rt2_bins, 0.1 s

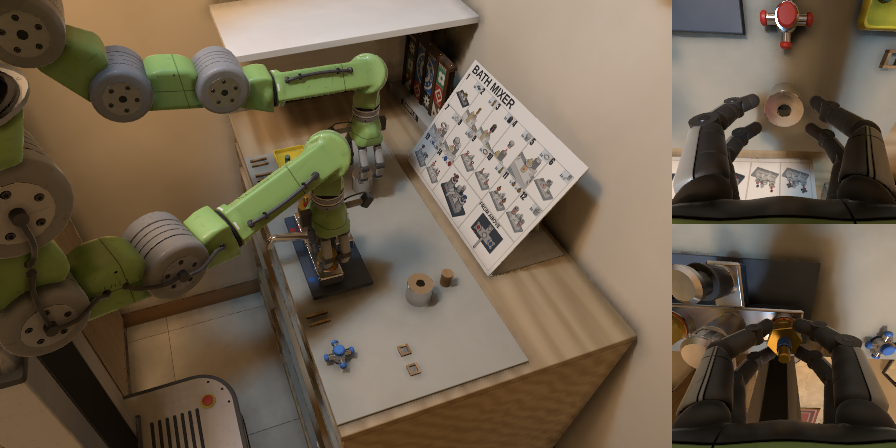R 487 -22 90, -1 0 -100, 7 -100 0, 20, tips 19 -18 147, 18 18 146, -18 19 147, -18 -18 147. L 657 224 74, 0 0 -100, -1 100 0, 55, tips 19 36 146, 18 -35 147, -18 -35 146, -18 35 147. Base. Camera 280 -682 896, 22 66 -72, 95 -32 0

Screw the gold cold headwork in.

0 128 128 128 128 128 128 252 128 139 122 128 113 119 128 112 119 128 144 119 128 128 128 128 128 128 144 128 128 128 128 128 128 128 128 128 128 128 128 128 128 128
